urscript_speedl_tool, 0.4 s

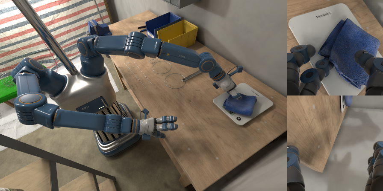R 15 555 226, 95 32 -4, 32 -95 -1, 115, tips 0 -71 116, 15 71 117, -15 70 117. L 355 578 413, 67 70 -26, -5 -30 -95, 46, tips 0 42 116, 15 -40 118, -15 -13 119. Camera 642, -12 80 59, 99 14 0

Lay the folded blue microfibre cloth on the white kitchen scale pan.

speedl(in_tool([0.000, 0.000, 0.000, 0.00, 0.00, 0.00]), a=5) # right
rq_move(0) # right
set_thumb([0.000, 0.000, 0.000]) # right
set_index([0.000, 0.000, 0.000]) # right
set_middle([0.000, 0.000, 0.000]) # right
speedl(in_tool([0.000, 0.000, 0.000, 0.00, 0.00, 0.00]), a=5) # left
rq_move(169) # left
set_thumb([0.000, -0.010, 0.008]) # left
set_index([0.000, 0.000, 0.000]) # left
set_middle([0.000, 0.000, 0.000]) # left
